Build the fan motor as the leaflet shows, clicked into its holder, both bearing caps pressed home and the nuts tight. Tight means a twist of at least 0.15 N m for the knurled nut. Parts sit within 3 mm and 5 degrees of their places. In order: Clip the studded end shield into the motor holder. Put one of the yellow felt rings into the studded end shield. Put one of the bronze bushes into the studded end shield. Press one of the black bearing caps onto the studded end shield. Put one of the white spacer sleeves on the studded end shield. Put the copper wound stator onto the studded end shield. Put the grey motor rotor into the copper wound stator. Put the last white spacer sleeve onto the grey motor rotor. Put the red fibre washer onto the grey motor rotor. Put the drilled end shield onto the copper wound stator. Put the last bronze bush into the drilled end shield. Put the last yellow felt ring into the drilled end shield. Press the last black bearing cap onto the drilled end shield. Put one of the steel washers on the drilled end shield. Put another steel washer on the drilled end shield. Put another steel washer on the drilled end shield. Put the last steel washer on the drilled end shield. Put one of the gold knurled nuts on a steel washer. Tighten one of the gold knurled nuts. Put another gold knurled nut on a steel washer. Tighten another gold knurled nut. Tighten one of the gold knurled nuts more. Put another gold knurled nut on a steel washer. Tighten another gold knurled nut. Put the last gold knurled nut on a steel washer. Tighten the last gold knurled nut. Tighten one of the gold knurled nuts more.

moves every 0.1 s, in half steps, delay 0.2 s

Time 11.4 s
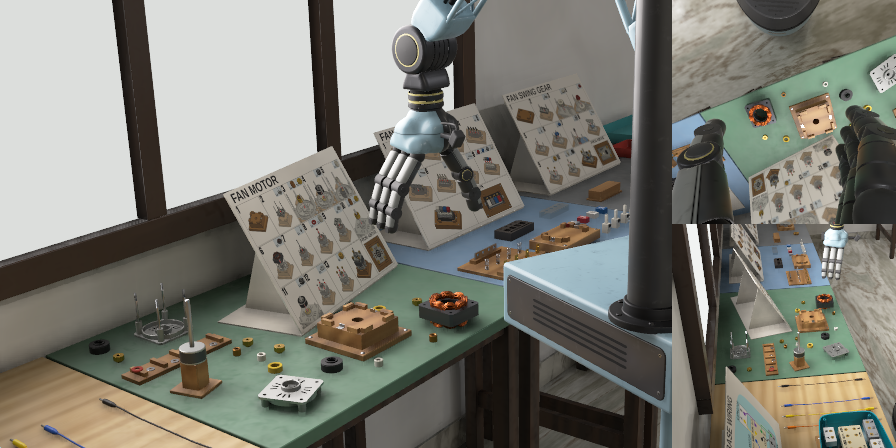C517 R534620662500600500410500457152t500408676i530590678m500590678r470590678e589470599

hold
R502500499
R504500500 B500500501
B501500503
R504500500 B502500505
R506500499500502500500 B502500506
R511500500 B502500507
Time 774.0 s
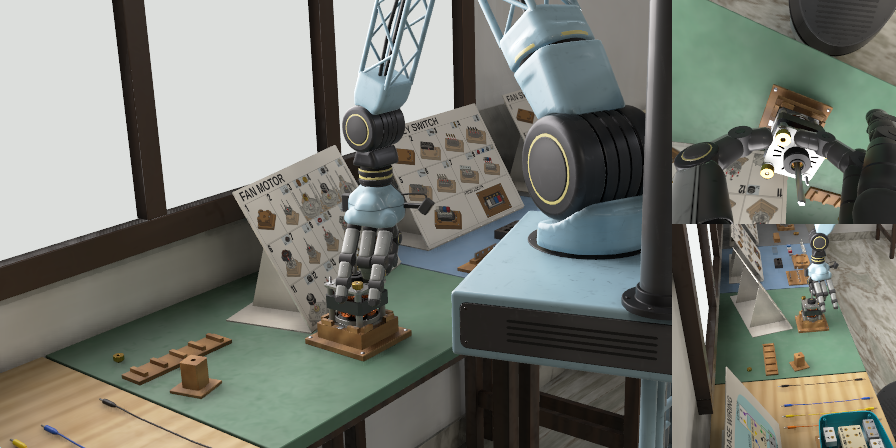C517 R512653669500600501470501404025t500474657i530615665m500522660r470616664e548480631

R502498499500420500500i500505496
R500500500500420500500i500503497e531506521
R500500500498426501500e529508520
R500500500498454501500r500501499e519506513
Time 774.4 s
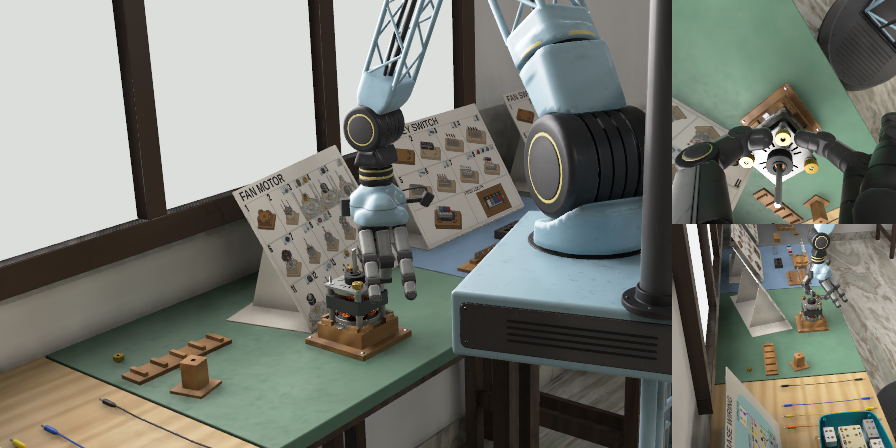C517 R512652669500600501529501404025t500474657i530625657m500523660r470624658e555481635

R500500500500484500500i500504496e509502505
Ri500505496
hold
Rt500502501i500503497m500498500
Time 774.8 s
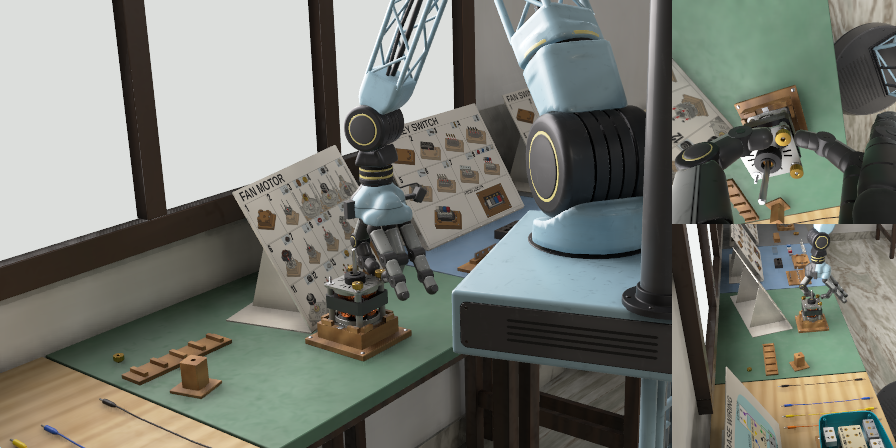C517 R512653669500600500548500412025t500474657i530622660m500523660r470624657e557482636

Rt500505501m500495500
hold
Rt500504500m500495500
Rt500499500m500499500
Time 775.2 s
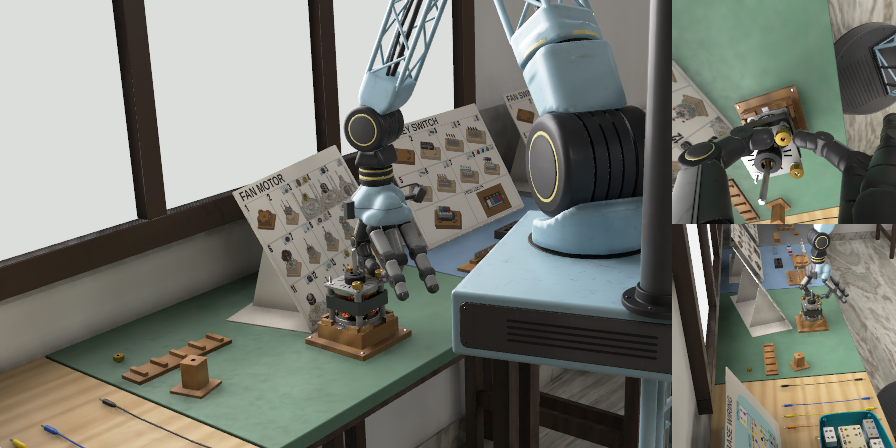C517 R512653669500600500548500412018t500478658i530625657m500519660r470625657e557482636

Rt500501498i500498502m500496498r500498502
Rt500503497i500493506m500493496r500493506
Rt500505497i500493506m500491495r500493506
R500500500500506500500i500492506r500492506
R500498500500534500500t500506498i500492506m500491496r500492506
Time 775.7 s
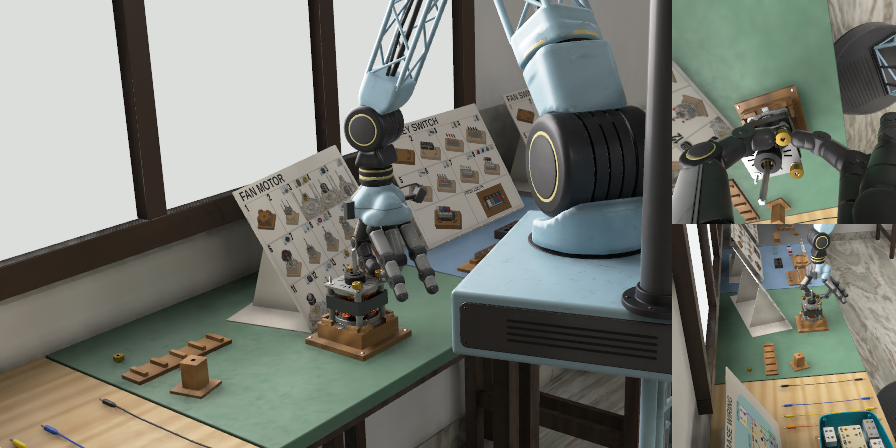C517 R512653669500600500548500412016t500478657i530619661m500517659r470619661e557482636

R500498500500564500500i500492506r500492506
R500498500500578500500i500492505r500492505
R500498500500580500500i500492505r500492505
R500498500500580500500i500492505r500492505
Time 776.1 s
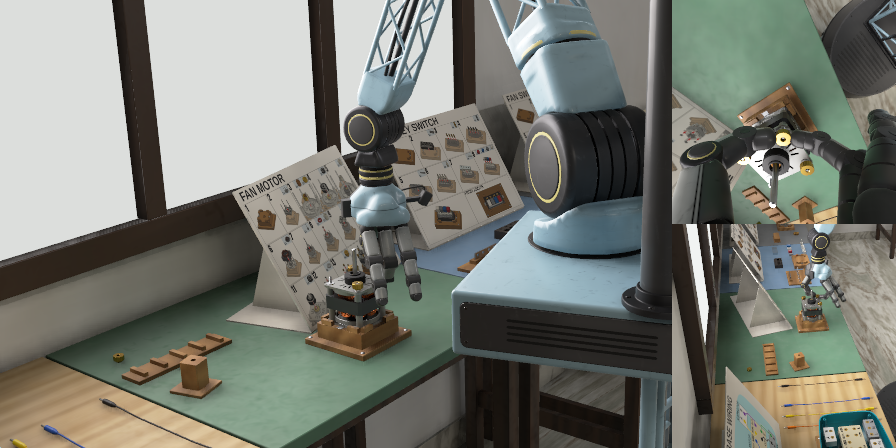C517 R512653669500600500510500400015t500479657i530610668m500517659r470610668e553481634

R500498500500574500500i500492505r500492505
R502498499500546500500i500493504r500493504
hold
R502500499
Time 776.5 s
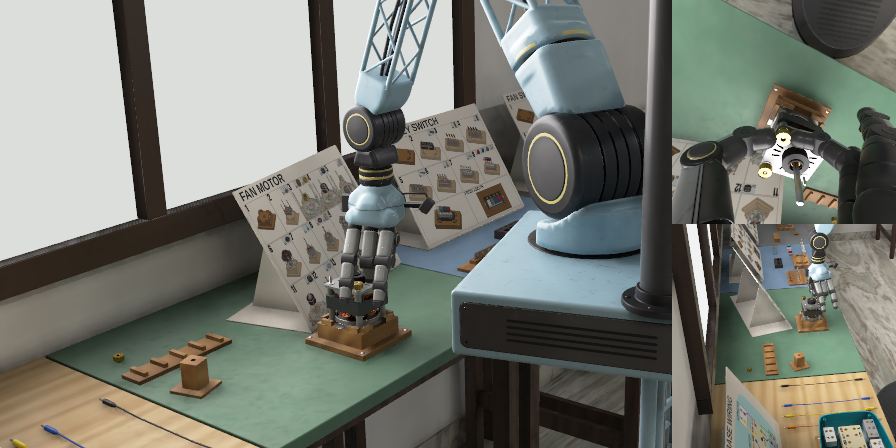C517 R512653669499600500460500408015t500479658i530600674m500517660r470600674e547480630

hold
Rt500504498i500499500m500493497r500499500
Rt500501499i500499500m500498499
Rt500499500i500501500m500501500r500501500
hold
Rt500499500
Rt500499500m500501500
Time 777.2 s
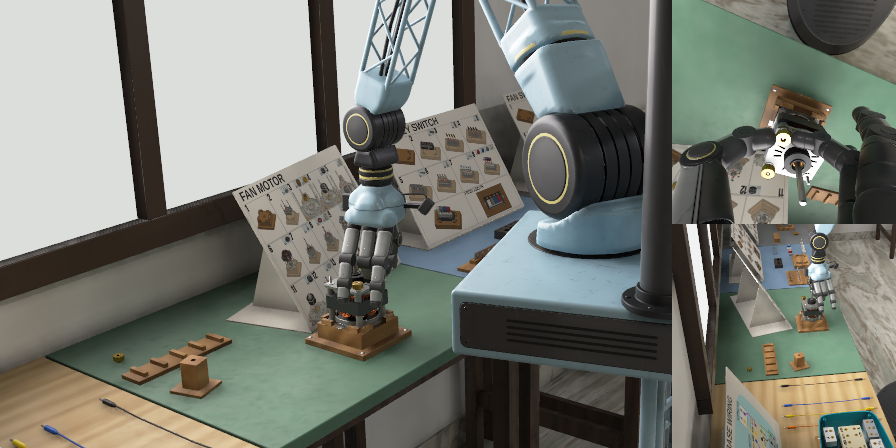C517 R512653669500600500460500408018t500478658i530599675m500519660r470599675e547480630

Rt500497500m500503500
Rt500496500m500504500
Rm500502500
Rt500499500i500511493m500502500r500512493
R500500500500496500500i500513492r500514492
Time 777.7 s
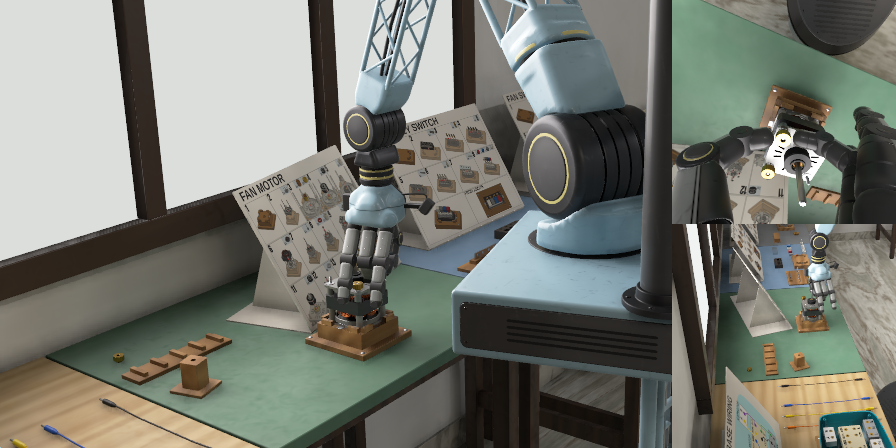C517 R512653669500600500460500408024t500474658i530599675m500522660r470599675e547480630

R500500500500468500500i500514491r500513492
R500500500500436500500i500514490r500508494
R500498500500422500500i500511491r500505496
R500500500500420500500i500509493r500507494e527504516
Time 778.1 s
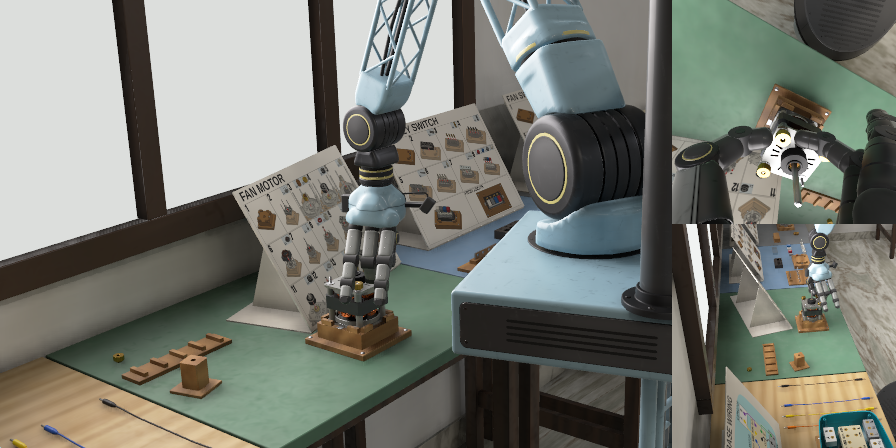C517 R512653669500600500484500401026t500474657i530616665m500523660r470614666e550480632

R497500499500420500500r500509492
R497500499500426500500i500504496
R501500502500454500500
hold
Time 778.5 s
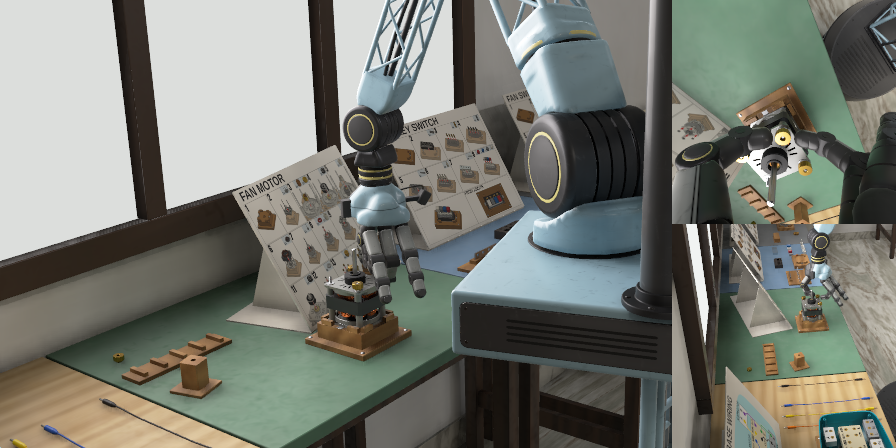C517 R512653669500600500542500409026t500474658i530623658m500523660r470623658e556482636

hold
R499500498
hold
hold
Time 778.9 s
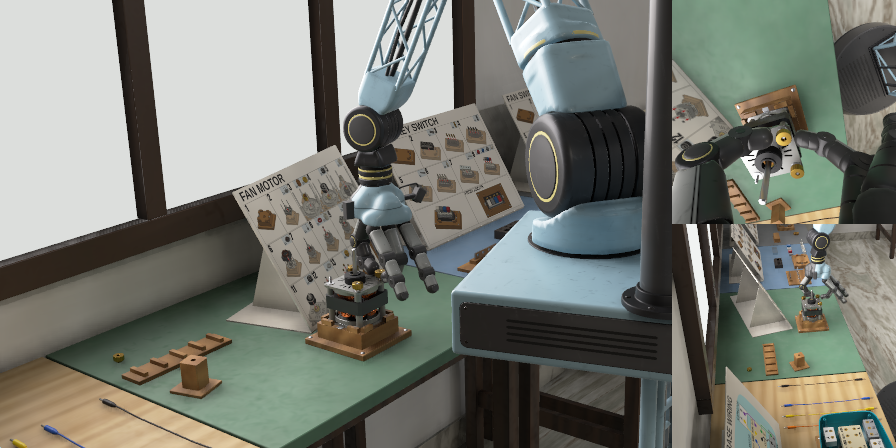C517 R512653669500600500548500412026t500474658i530624657m500523660r470624657e557482637

Rt500504500m500496500
Rt500505500m500495500
Rm500495500
Rt500504500m500495500
Rt500498500m500495500
